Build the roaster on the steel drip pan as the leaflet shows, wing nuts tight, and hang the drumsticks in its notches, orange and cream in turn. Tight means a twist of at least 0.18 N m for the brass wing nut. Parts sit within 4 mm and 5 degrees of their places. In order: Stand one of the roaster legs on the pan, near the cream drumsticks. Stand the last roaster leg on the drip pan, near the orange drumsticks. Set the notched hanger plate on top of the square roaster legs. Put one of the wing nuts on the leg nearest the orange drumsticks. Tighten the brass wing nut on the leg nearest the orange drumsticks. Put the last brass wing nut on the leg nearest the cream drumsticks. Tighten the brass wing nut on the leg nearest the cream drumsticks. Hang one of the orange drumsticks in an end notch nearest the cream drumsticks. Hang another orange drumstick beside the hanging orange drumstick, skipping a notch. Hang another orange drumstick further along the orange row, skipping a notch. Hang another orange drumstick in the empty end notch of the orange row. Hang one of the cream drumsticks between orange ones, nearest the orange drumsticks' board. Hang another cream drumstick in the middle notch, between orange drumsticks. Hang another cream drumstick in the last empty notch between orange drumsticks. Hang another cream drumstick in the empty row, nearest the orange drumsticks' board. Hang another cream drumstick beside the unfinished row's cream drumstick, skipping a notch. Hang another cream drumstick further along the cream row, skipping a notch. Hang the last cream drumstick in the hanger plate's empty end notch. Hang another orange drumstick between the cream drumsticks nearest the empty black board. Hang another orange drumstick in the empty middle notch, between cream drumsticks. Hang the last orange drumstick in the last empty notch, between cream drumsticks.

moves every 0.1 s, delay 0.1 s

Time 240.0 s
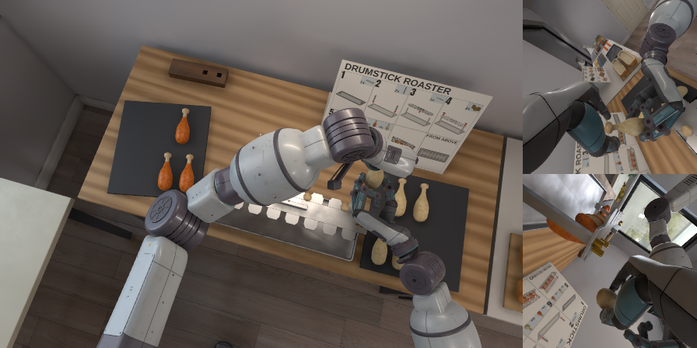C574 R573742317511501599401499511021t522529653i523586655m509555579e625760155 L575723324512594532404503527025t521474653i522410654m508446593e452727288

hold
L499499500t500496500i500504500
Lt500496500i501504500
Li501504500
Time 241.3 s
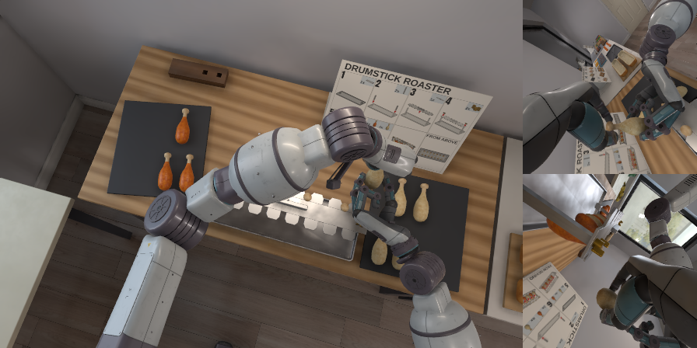C574 R573742317511501599401499511022t522529653i523586655m509555579e625760155 L574721324512594532404503527009t522463653i523421655m508446593e451726289

Rm500499500 Lm500500496
R500499498t500499500i500501500 Lm500500496
R499499491t500499500 Lm500500496
R499500482t500497500i500503500 Lm500500496
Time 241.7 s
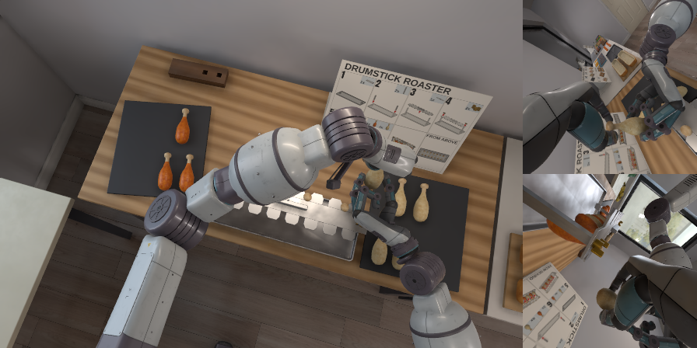C574 R573742317511501599401499511024t522527653i523588655m509555579e626760154 L574722324512594532404503527007t522462653i524422654m509446587e451726289

R500501468498500500500t500494500i499507500m500500504
R503503460495500500500t500499500i499502500m500500507 L499500499m500500496
R512507473490501502500t500498500i499502500m500500507e520465475 L496505498502500500500
R522512492484501503500m499500508 L492513497503500500500m500499497
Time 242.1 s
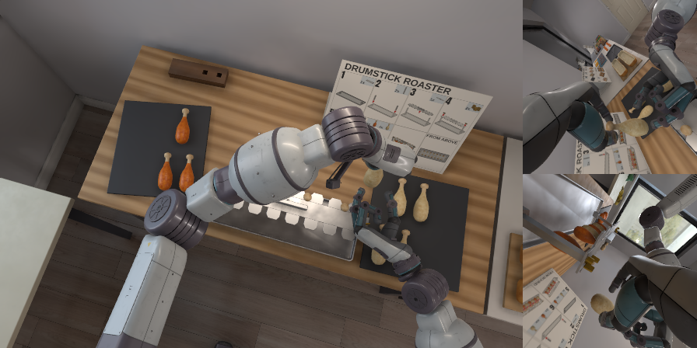C574 R574743304511504599401500511030t522523653i522593655m509555582e630753143 L574722324513594532404503528007t522462653i524422654m509446583e451726289

R527515503481501503500t499496500i499504500m499500507 L484525497505500499500
R528516506481502504500t499500500i500501500 L477535497508500499500
R528515506481502504500t500498500i500502500 L474539494510500499500m500499498
R527512505481502503500t500499500m500500502 L473537492510500498500
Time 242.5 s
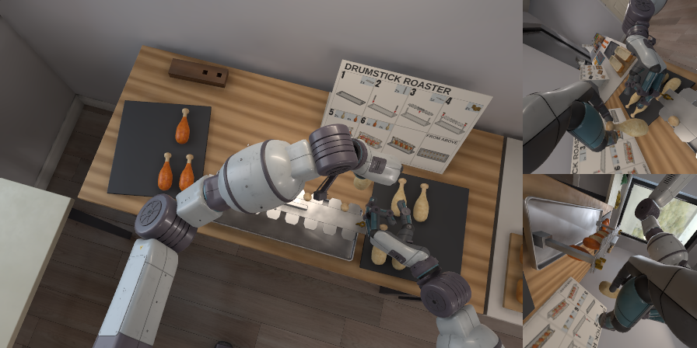C574 R585750303512529595401498514033t521521653i521595655m508554591e637742142 L568732323513591540404502528007t522462653i524422654m509445580e442735287

R527512503481502503500t500499500 L472538493510500498500
R527514504481502503500 L472541495510500499500
R527514505481502503500 L474540493509500499500
R526514506481502503500i500499500 L478537490507500499500
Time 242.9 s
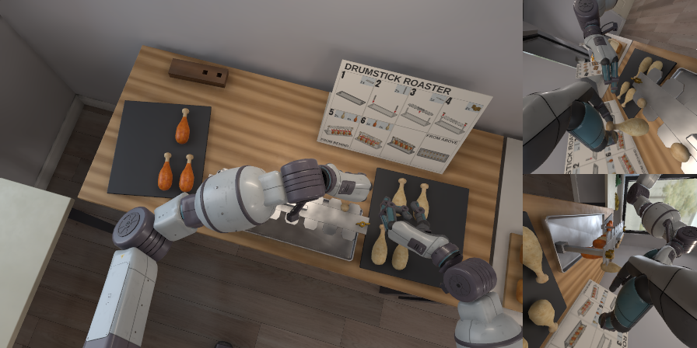C574 R596757304513555583401497517034t521521653i522595655m508554593e638737149 L556748321515583554404500528008t522462653i524422654m509445578e424749282

R526514506481502503500 L485525488
R526514506481502503500t500501500 L492512488
R527515506481502503500 L497503493
R527516505481502503500i500499500
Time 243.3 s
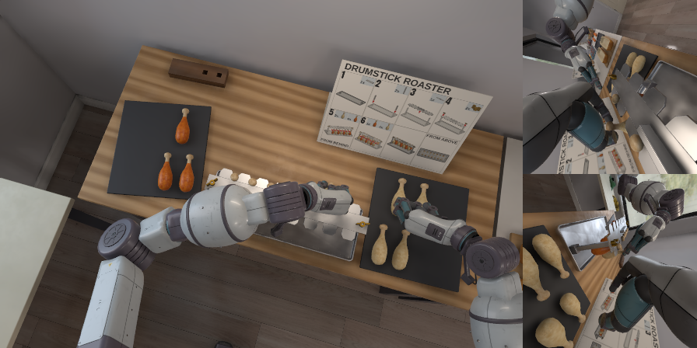C574 R608764306511576564402497520033t521521653i522595655m508554593e638736159 L549759316516579559404499528008t522462653i524422654m509445578e414757276

R526516506481502503500
R525515507481503503500i500499500e495493536
R524520506481503503500t500501500 L500500500
R523524505483502502500
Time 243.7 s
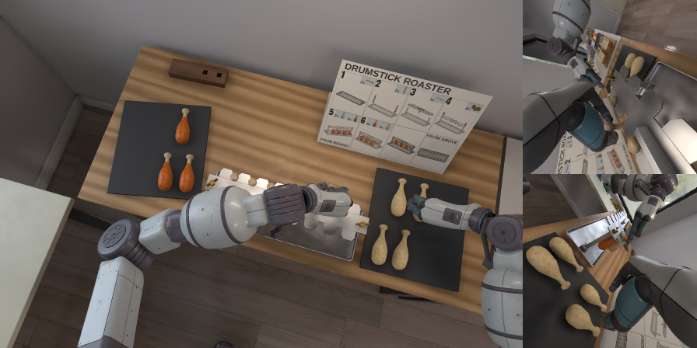C574 R619771307507591540403498523033t521521653i522594655m508554593e636735174 L549759316516579559404499527008t522462653i524422654m509445578e414757276

R514525503490501501500
R505520502
R500512500499500499500
hold
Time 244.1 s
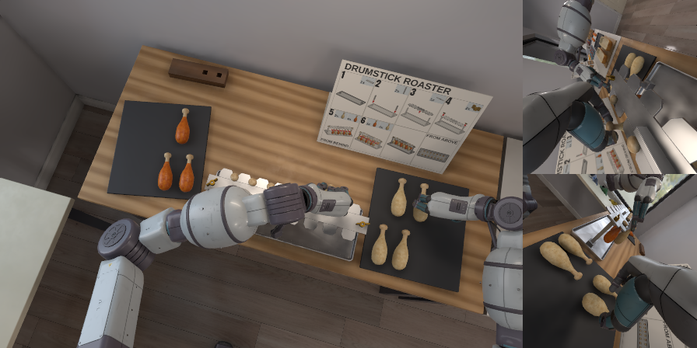C574 R626781308505597525403499525032t521522653i522594655m508554593e633736183 L549760316516579559404499527008t522462653i524422654m509445578e414757276

hold
hold
hold
hold
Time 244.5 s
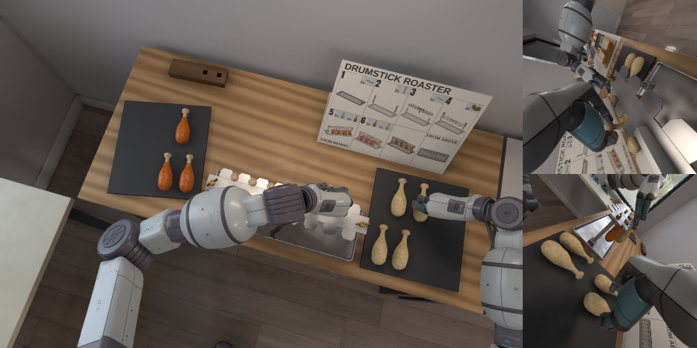C574 R625782308506597525403499525032t521522653i522594655m508554593e633736183 L549759316516579559404499528008t522462653i524422654m509445578e414757276

hold
hold
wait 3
R500506500500501500500 L496498494
R499513501501501499500 L493496488
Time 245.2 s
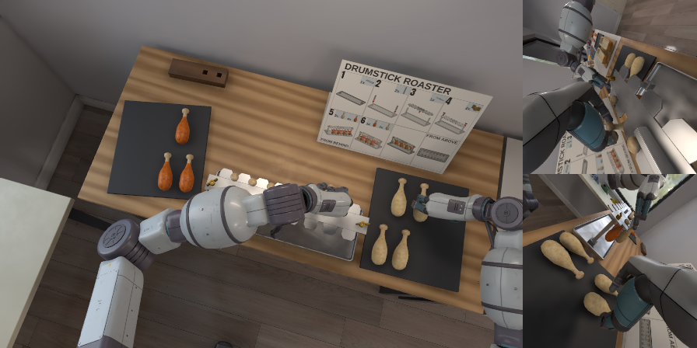C574 R625782308506597525403500525032t521522653i522594655m508554593e633736183 L549759316516579559404499528008t522462653i524422654m509445578e414757276

R497521501501501499500 L492496483
R498523500 L494498480
R499522500 L495501482
R500517500t500502500i500497500 L496503488t501492498i500507498
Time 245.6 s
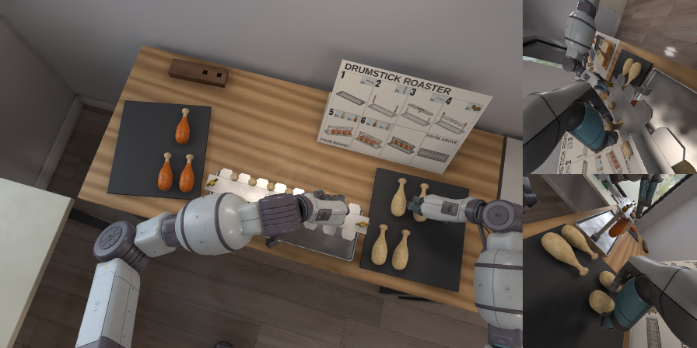C574 R625790308507597525403500526032t521522653i522594655m508554593e631740183 L546758309516579559404499528008t522462653i524422654m509445578e411758275

R500509500t500505500i500494500 L498503494t500497499i500502499
R500504499i500494500 Lt500501500i500499500
Rt500504500i501494500
R500500500t500504500i501494500 L500500500t500501500
